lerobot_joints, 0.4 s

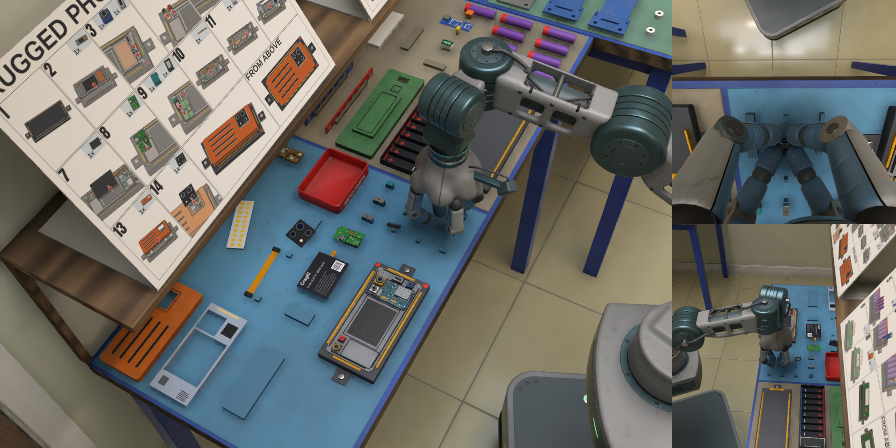R joints 131 -113 51 38 -72 90 34, 412 -203 33, 1 -1 -100, 94 34 1, 14, tips 0 -17 157, 16 0 157, 0 16 157, -16 0 157. Torso joints 429. Base. Camera 434 551 1061, 12 -58 -81, -99 -10 -8
{"j1.pos": 131.3, "j2.pos": -113.1, "j3.pos": 51.0, "j4.pos": 38.3, "j5.pos": -72.0, "j6.pos": 90.3, "j7.pos": 33.9, "grip.pos": 9, "thumb_x.pos": 0.0, "thumb_y.pos": -16.5, "thumb_z.pos": 157.5, "index_x.pos": 16.4, "index_y.pos": 0.0, "index_z.pos": 157.5, "middle_x.pos": 0.0, "middle_y.pos": 16.3, "middle_z.pos": 157.1, "ring_x.pos": -16.1, "ring_y.pos": 0.0, "ring_z.pos": 157.3, "t1.pos": 429.4, "forward.pos": 0.0, "left.pos": 0.0, "turn_left.pos": 0.0}

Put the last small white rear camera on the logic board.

{"j1.pos": 132.0, "j2.pos": -113.7, "j3.pos": 52.1, "j4.pos": 37.6, "j5.pos": -72.4, "j6.pos": 90.2, "j7.pos": 34.2, "grip.pos": 3, "thumb_x.pos": 0.0, "thumb_y.pos": -11.5, "thumb_z.pos": 157.5, "index_x.pos": 11.4, "index_y.pos": 0.0, "index_z.pos": 157.5, "middle_x.pos": 0.0, "middle_y.pos": 12.3, "middle_z.pos": 157.1, "ring_x.pos": -11.1, "ring_y.pos": 0.0, "ring_z.pos": 157.3, "t1.pos": 429.5, "forward.pos": 0.0, "left.pos": 0.0, "turn_left.pos": 0.0}
